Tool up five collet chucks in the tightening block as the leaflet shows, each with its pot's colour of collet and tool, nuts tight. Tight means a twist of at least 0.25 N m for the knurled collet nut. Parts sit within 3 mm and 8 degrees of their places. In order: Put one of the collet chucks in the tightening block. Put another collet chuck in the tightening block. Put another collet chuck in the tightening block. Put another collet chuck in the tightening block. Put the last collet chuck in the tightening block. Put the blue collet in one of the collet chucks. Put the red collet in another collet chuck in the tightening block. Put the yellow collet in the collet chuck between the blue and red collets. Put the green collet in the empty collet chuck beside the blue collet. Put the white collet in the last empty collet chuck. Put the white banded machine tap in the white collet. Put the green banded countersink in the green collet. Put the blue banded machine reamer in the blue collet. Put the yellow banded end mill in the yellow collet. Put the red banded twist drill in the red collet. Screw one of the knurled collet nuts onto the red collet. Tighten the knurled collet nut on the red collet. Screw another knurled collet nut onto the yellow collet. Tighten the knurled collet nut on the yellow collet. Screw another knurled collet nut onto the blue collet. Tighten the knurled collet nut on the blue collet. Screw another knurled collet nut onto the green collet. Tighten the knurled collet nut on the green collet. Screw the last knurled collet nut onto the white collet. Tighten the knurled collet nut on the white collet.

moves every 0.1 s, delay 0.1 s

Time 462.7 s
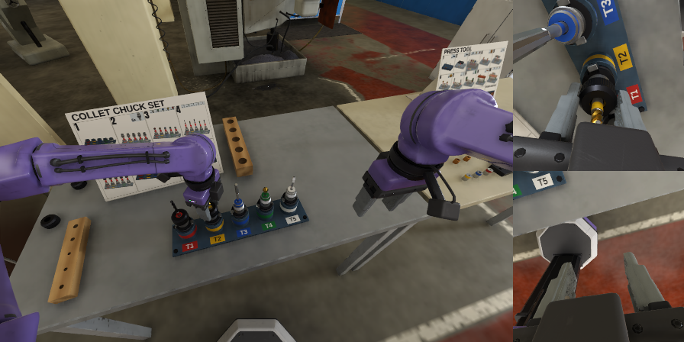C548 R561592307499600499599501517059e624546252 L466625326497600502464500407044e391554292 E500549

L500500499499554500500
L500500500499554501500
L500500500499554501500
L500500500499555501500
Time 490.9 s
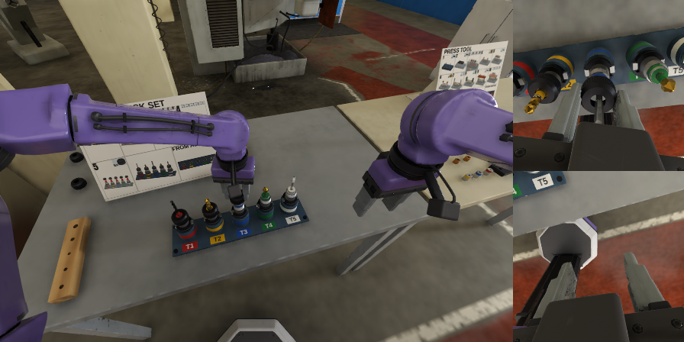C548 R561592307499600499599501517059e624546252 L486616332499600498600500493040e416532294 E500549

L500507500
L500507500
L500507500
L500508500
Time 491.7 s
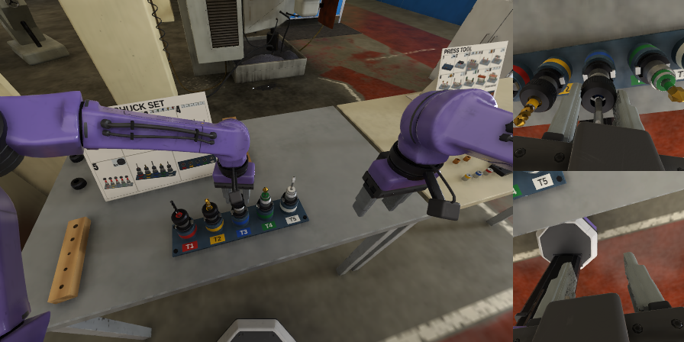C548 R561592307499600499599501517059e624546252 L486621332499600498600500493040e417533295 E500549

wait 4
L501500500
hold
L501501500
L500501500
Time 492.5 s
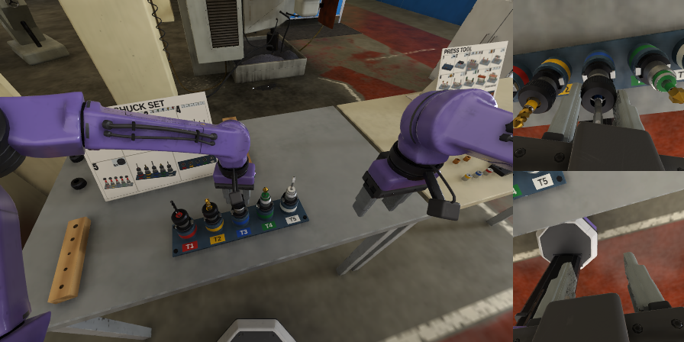C548 R561592307499600499599501517059e624546252 L486621332499600498600500493040e417534296 E500549

L500502500
L500502500
L500502500
L500502500
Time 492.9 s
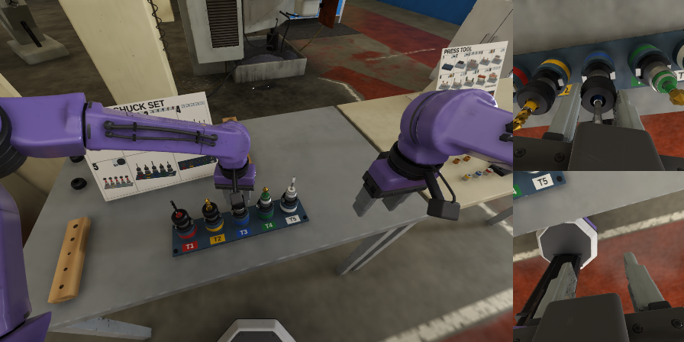C548 R561592307499600499599501517059e624546252 L486622332499600498600500493040e417534296 E500549

L500502500
L500502500
L500502500
hold
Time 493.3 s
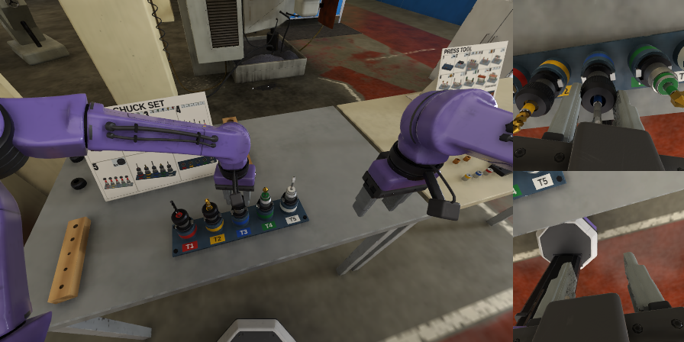C548 R561592307499600499599501517059e624546252 L486623332499600498600500493040e417534296 E500549

L500502500
L499502500
L499503499
Le498503502
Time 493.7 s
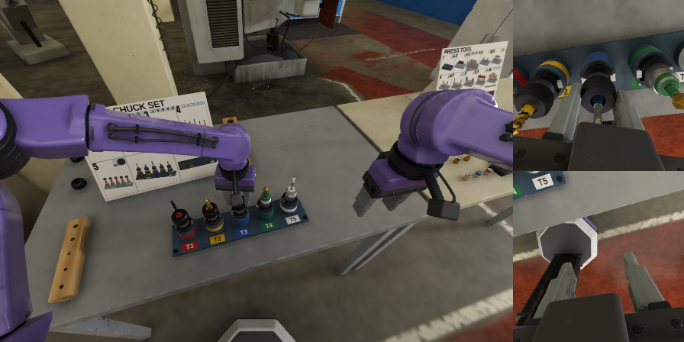C548 R561592307499600499599501517059e624546252 L486623332499600498600500493040e417534296 E500549

L499503500
hold
L499500500500500500500
hold
hold
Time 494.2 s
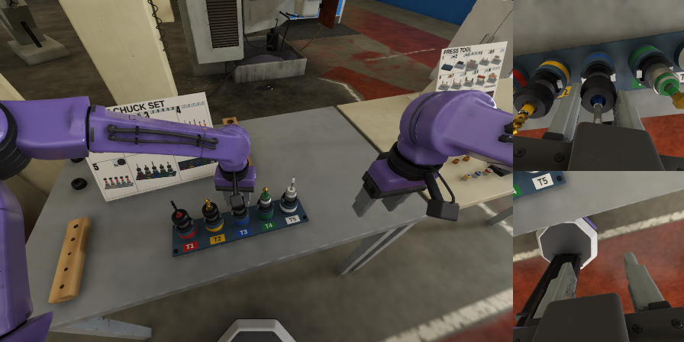C548 R561593307499600499599501517059e624546252 L486624332499600499600501493040e417535297 E500549

hold
hold
hold
L499500500500500500506
hold
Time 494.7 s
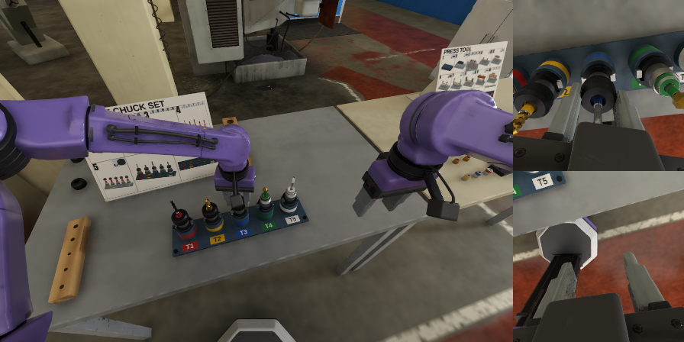C548 R561593307499600499599501517059e624546252 L486624332499600499600501493040e417535297 E500549

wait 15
L500500500500502500500
L500500500500508500500
L500500500500514500500
L500500500500518500500
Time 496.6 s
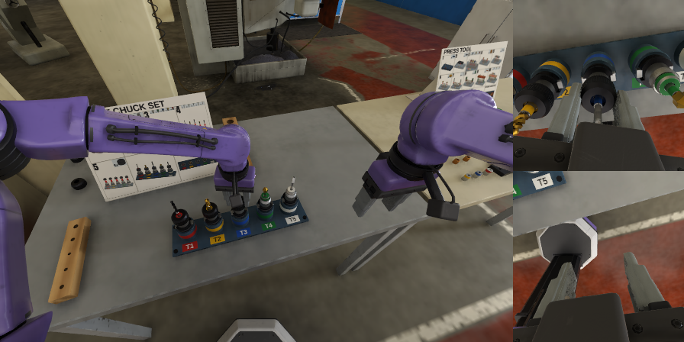C548 R561593307499600499599501517059e624546252 L486624332499600499600501492041e417535297 E500549

L499500500500521500500
L499500500500521500500
L499500500500522500500
L499500500500522500500
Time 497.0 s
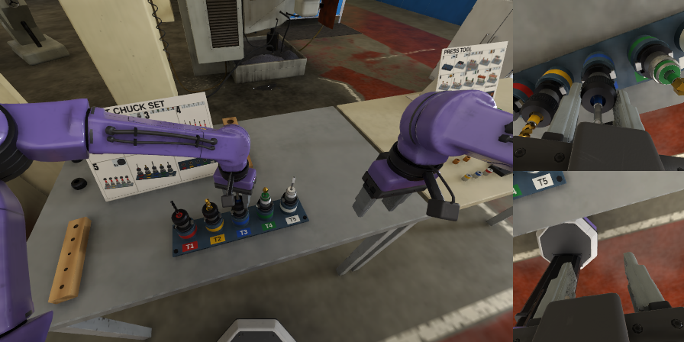C548 R561593307499600499599501517059e624546252 L486624332499600499596501471041e415537297 E500549

L499500500500522500500
L499500500500522500500
L499500500500521500500
L499500500500521501500
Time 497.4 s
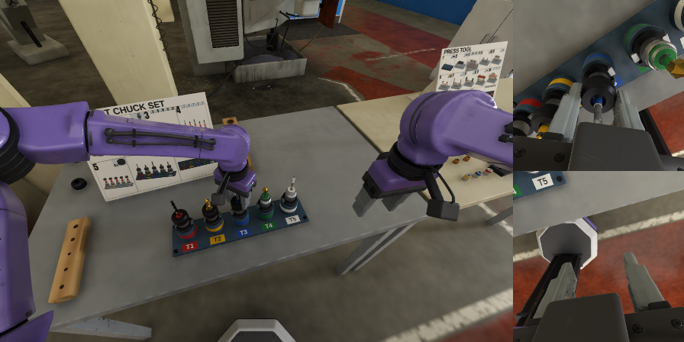C548 R561593307499600499599501517059e624546252 L486624332499600499586501450041e414539298 E500549

L499500500500521501500
L499500500500522501500
L499499500500522500500
L499499500500522500500
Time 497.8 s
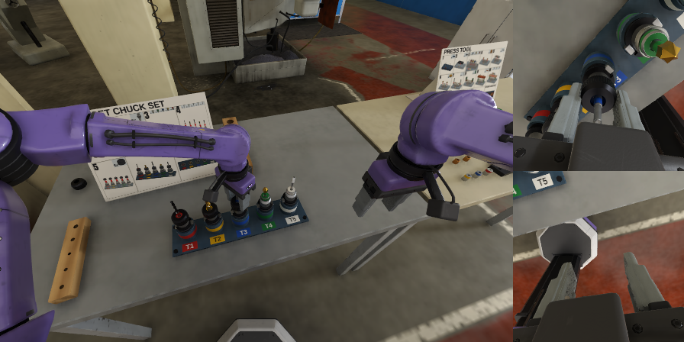C548 R561593307499600499599501517059e624546252 L486624331498600500573501431041e413541299 E500549

L499499500500522500500
L499500500500522500500
L499500500500520500500
hold
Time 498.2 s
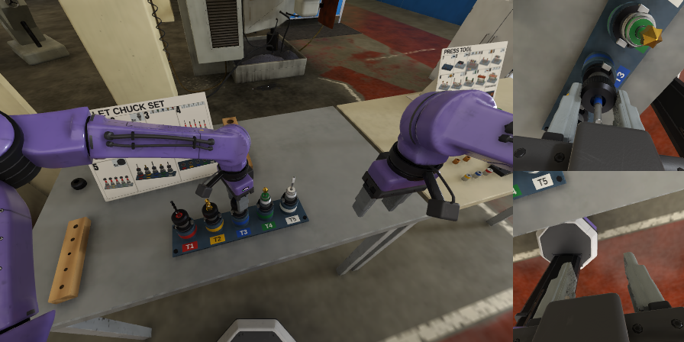C548 R561593307499600499599501517059e624546252 L486624331499600500554501416041e412542299 E500549

hold
hold
hold
hold
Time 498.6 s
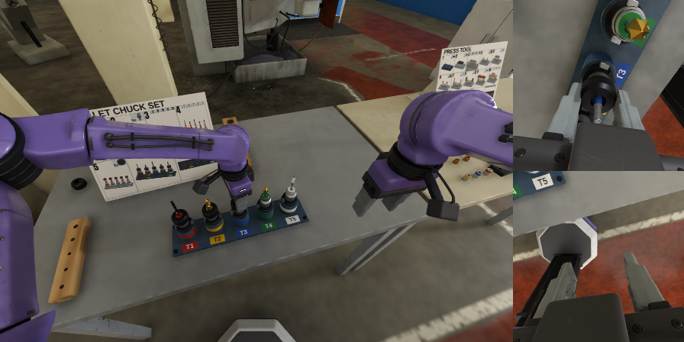C548 R561593307499600499599501517059e624546252 L486624331499600500544501410041e412543299 E500549

L499500500500505501500
L499500500500520501500
L499500500500536501500
L499500500500548500500
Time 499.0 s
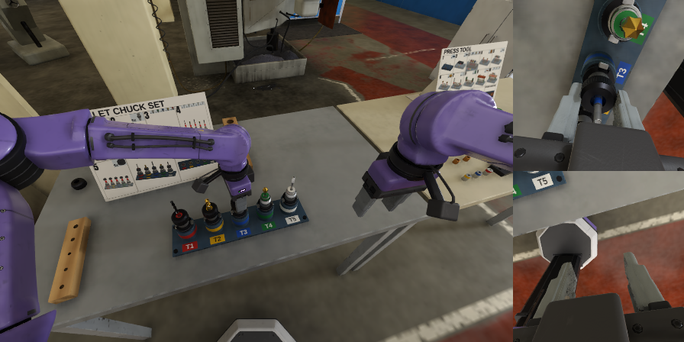C548 R561593307499600499599501517059e624546252 L486624331498600500536501407041e412544300 E500549

L499500500500553500500
L499500500500555500500
L499500500500556500500
L499500501500556500500
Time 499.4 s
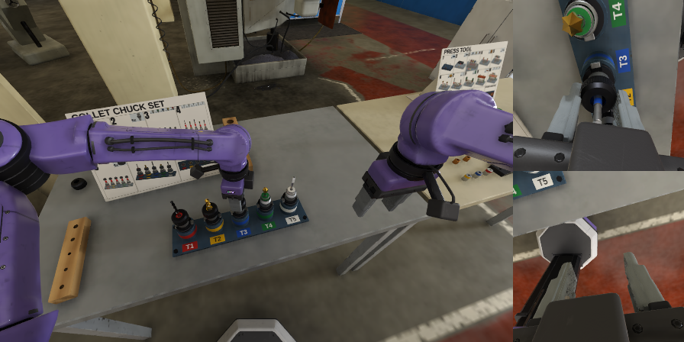C548 R561593307499600499599501517059e624546252 L486624331498600501481501402041e410548301 E500549

L499500501500555500500
L499499501500555500500
L499499501500555500500
L499499500500555501500
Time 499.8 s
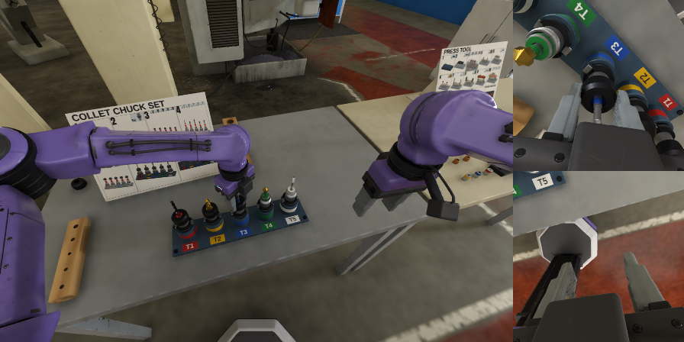C548 R561593307499600499599501517059e624546252 L486624331500600502429501430041e408552302 E500549

L499499500500556501500
L499499500500556501500
L499500500500556500500
L499500500500555500500
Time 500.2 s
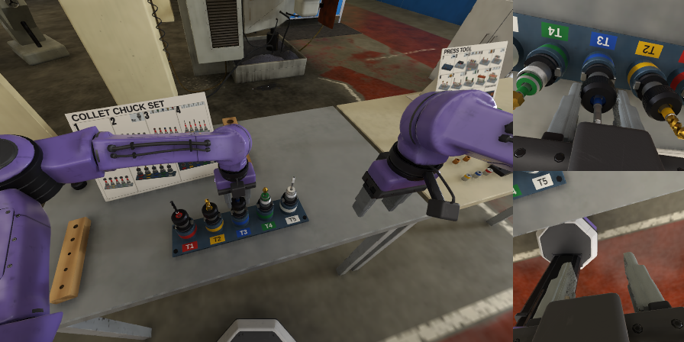C548 R561593307499600499599501517059e624546252 L486624330500600502403501474041e407556302 E500549

L499500500500555500500
L499500500500555500500
L499500500500556500500
L499499500500556500500
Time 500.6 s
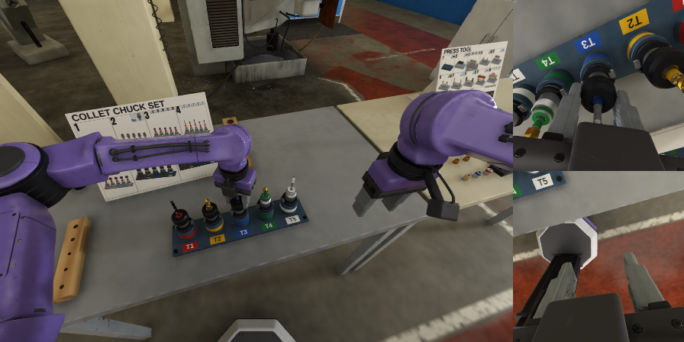C548 R561593307499600499599501517059e624546252 L485624331501600501408501540041e407561303 E500549

L500499500500556500500
L500499500500555500500
L500499500500555500500
L500500500500555500500
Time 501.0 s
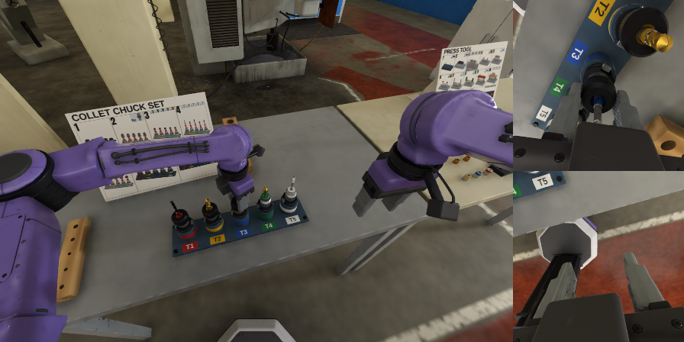C548 R561593307499600499599501517059e624546252 L485624331502600500446501584041e406565304 E500549

L499500500500552500500
L499500500500542500500
L500500500500532500500
L500500500500523500500
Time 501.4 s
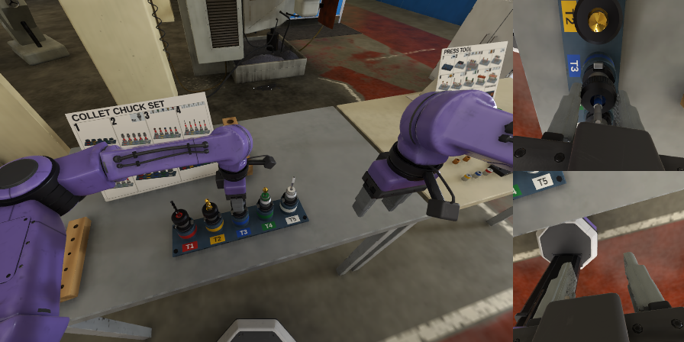C548 R561593307499600499599501517059e624546252 L485624331502600500492501600041e406568304 E500549

L499500499500520500500
L499500499500518500500
L499500499500518500500
L499500500500518500500
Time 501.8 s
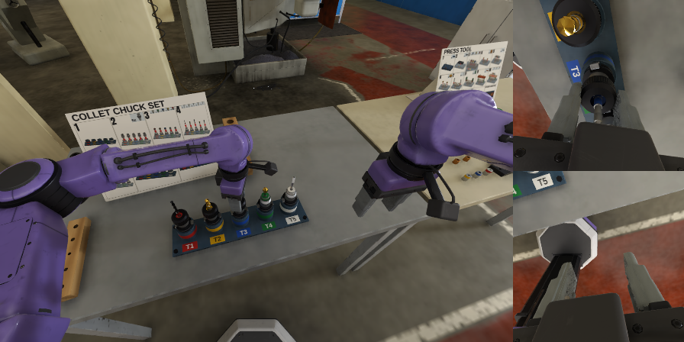C548 R561593307499600499599501517059e624546252 L485624331502600499516500599041e406570304 E500549

L499500500500518500500
L499500500500517500500
L499500500500512500500
L499500500500507500500
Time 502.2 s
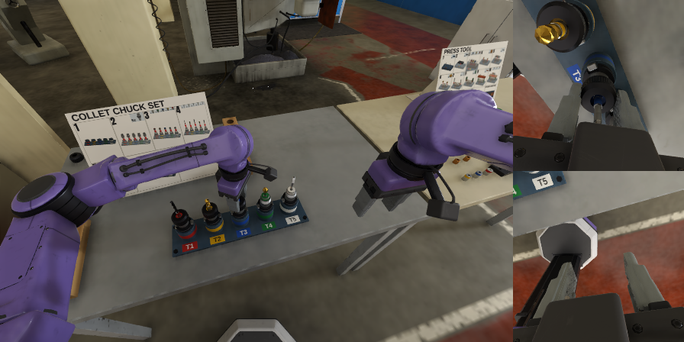C548 R561593307499600499599501517059e624546252 L485624331501600499537500593041e407579304 E500549

hold
hold
hold
hold
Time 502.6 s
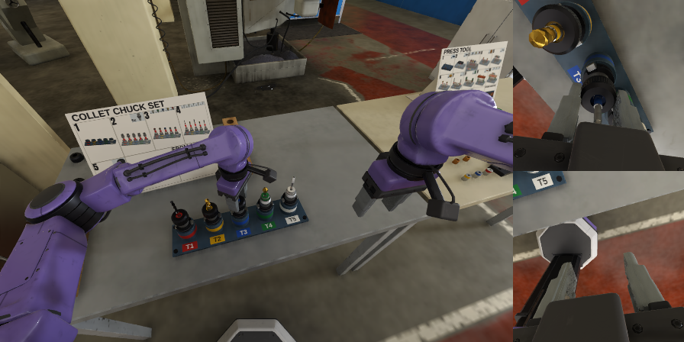C548 R561593307499600499599501517059e624546252 L485624332501600499540500592041e408585304 E500549

L499500500500500500521
hold
hold
hold
hold
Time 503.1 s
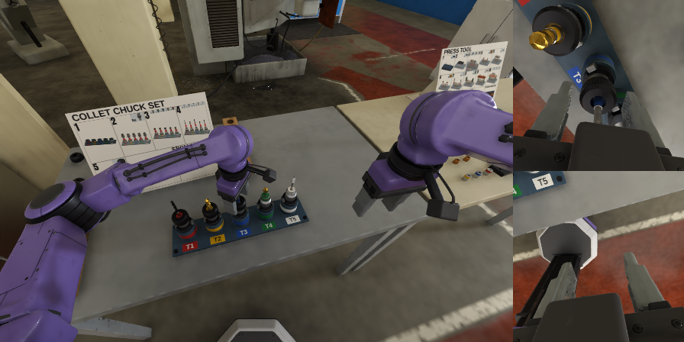C548 R561593307499600499599501517059e624546252 L485624332501600499540500592062e408585304 E500549

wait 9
L500500500500494500500
L501500500500482500500
L501500500500470500500
L500500500500462500500
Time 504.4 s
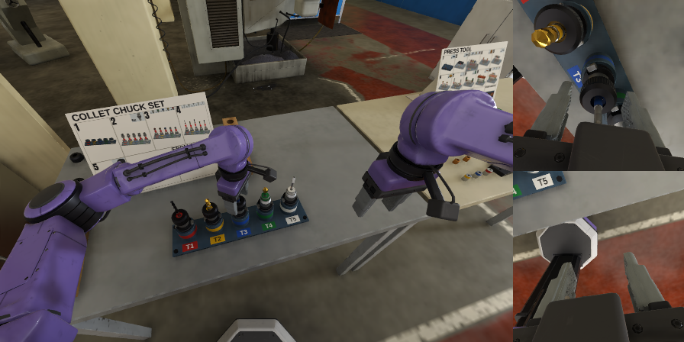C548 R561593307499600499599501517059e624546252 L485624331501600499535500594062e408584304 E500549

L500500500500458500500
L499499500500457500500
L500499500500456500500
L500499500500457500500
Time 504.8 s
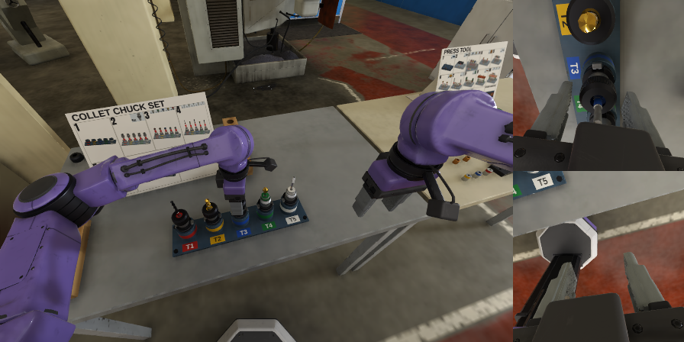C548 R561593307499600499599501517059e624546252 L485624331501600500494500600062e407579304 E500549

L500500500500457500500
L500500499500457499500
L500500499500457499500
L500500499500457500500
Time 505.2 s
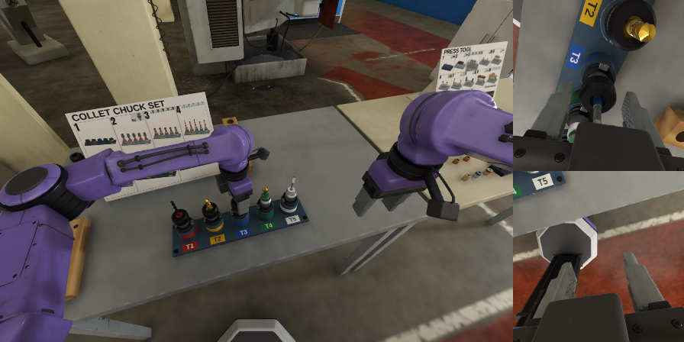C548 R561593307499600499599501517059e624546252 L485624331501600500450500586062e406573304 E500549

L500500500500457500500
L500499500500457500500
L500499500500457500500
L500499500500457500500
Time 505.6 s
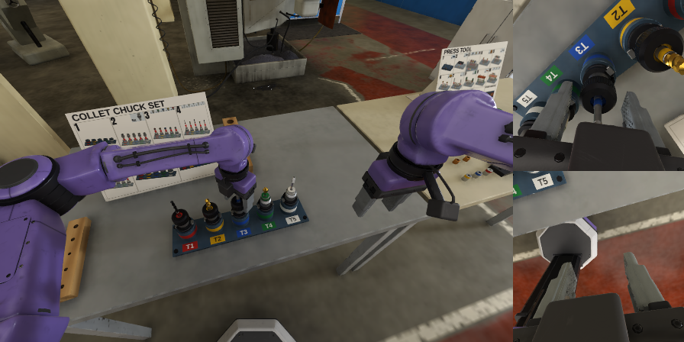C548 R561593307499600499599501517059e624546252 L485624331501600501416500555062e406567304 E500549

L499500500500457500500
L499500500500457500500
L500500500500457500500
L500500500500457500500
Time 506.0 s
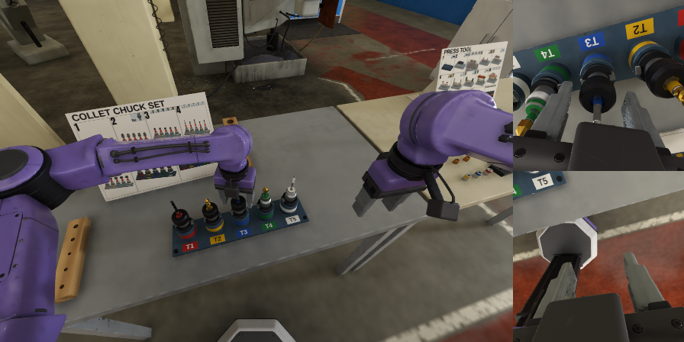C548 R561593307499600499599501517059e624546252 L485624330501600502401500517062e407562303 E500549

L500500500500457500500
L500500500500456500500
L500500500500456500500
L500499500500457500500
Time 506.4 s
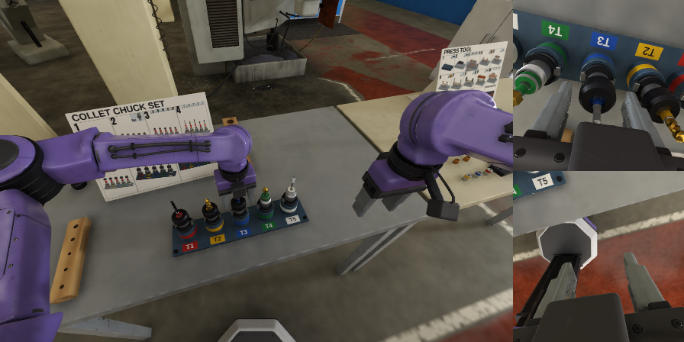C548 R561593307499600499599501517059e624546252 L486624330500600502406501465062e408556303 E500549

L500499500500457500500
L500499500500457500500
L500500500500457500500
L500500500500463500500
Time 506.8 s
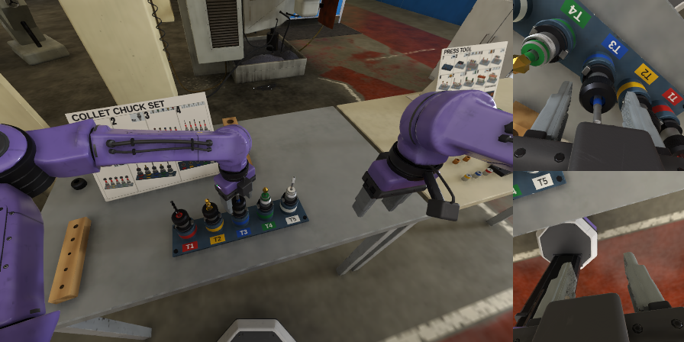C548 R561593307499600499599501517059e624546252 L486624330499600502428501431062e409550301 E500549

L500500500500475500500
hold
hold
hold
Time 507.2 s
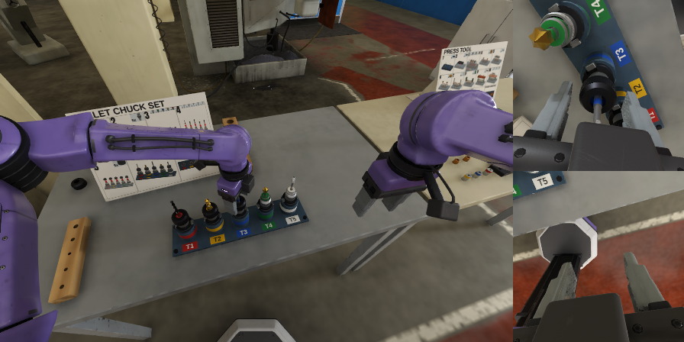C548 R561593307499600499599501517059e624546252 L486624331499600501459501409062e411546300 E500549

hold
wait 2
L500500500500500500496
L500500499
L500500500500500500496
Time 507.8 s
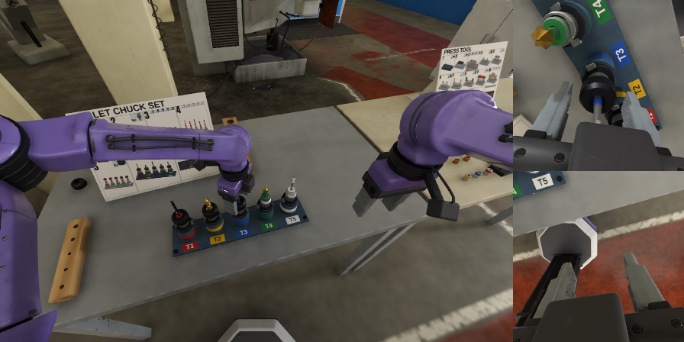C548 R561593307499600499599501517059e624546252 L486624331499600501460501408057e411546300 E500549

hold
L499500501500500500496
hold
L499500500500500500496
